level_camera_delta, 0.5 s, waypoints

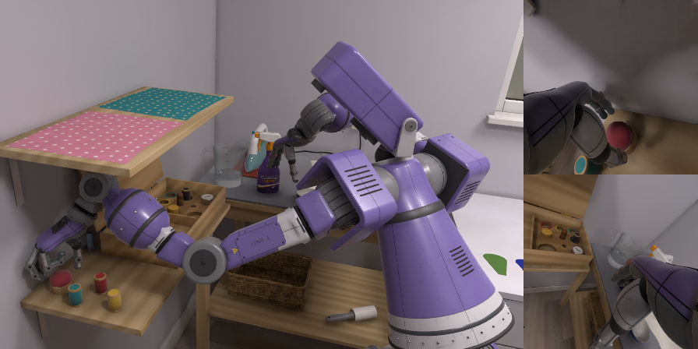R 91 493 1174, 0 100 0, -58 0 81, 96, tips 15 -12 123, 21 106 124, 4 106 125, -13 107 122. L -435 622 827, 0 100 0, 85 0 53, 62, tips 15 -8 125, 24 -85 125, 7 -86 125, -10 -40 66. Base. Camera 676, 2 40 92, 100 -6 0

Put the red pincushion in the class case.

R500500500 L501529499500500500501t500500500i500500500m500500500r499500500 B500500500
